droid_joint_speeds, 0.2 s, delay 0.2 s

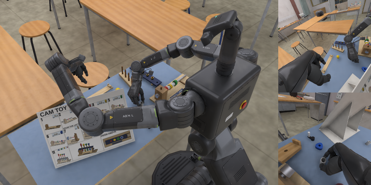R joints 81 -1 -120 48 -29 64 110, 416 70 762, -40 -10 -91, -24 97 0, 7, tips 15 31 124, 16 62 125, 6 44 73, -10 40 65, -21 39 58. L joints 84 57 -61 70 110 -83 -20, 537 330 1050, -22 -26 -94, -77 64 0, 23, tips 15 -21 124, 15 -73 125, 6 -43 74, -10 -40 66, -22 -39 60. Torso joints 279. Base. Camera -320 740 1878, 52 -46 -72, -67 -74 0

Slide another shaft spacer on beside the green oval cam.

[0.19, 0.14, 0.07, 0.32, -0.04, -0.03, 0.18, 1.00, 0.000, 0.000, 0.000, 0.000, 0.000, 0.000, 0.000, 0.000, -0.005, 0.000, 0.000, -0.005, 0.000, 0.000, 0.000, 0.00, 0.00, 0.00, 0.00, 0.00, 0.00, 0.00, 0.76, 0.000, 0.000, 0.000, 0.000, 0.000, 0.000, 0.000, 0.000, 0.000, 0.000, 0.000, 0.000, 0.000, 0.000, 0.000, 0.000, 0.000, 0.000, 0.00]
